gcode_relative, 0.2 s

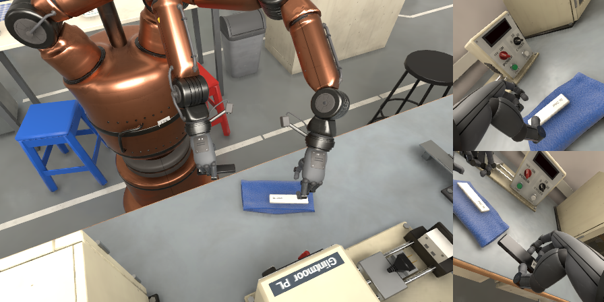R 474 129 70, 4 13 -99, 96 -29 0, 12, tips 14 22 91, 15 55 92, 5 38 52, -8 36 47. L 600 300 67, -10 -23 -97, -91 42 0, 21, tips 13 -16 91, 14 -63 92, 5 -36 62, -8 -34 56. Camera 881 20 670, -59 21 -78, 38 92 -4

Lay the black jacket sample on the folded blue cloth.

T1 G91 G1 X13.6 Y21.5 Z-2.6 A0.5 B0.2 C-1.7 S0.0
T2 G91 G1 X-5.5 Y39.6 Z18.2 A0.0 B0.0 C0.0 S21.7
